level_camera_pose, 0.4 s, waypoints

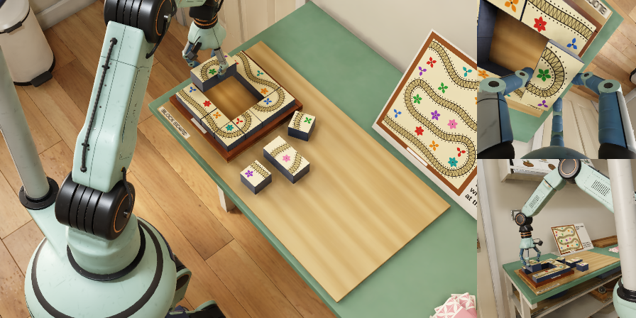R -160 1238 1071, -4 100 -4, -62 1 78, 60, tips 0 -48 147, 27 18 145, -28 18 145. Base. Camera 1345, -6 85 53, 100 7 0
R460809518496600496438501578060t500500500i500500500m500500500 B500500500

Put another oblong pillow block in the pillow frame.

R460812518496600494438502578044t500519497i501488498m499488498
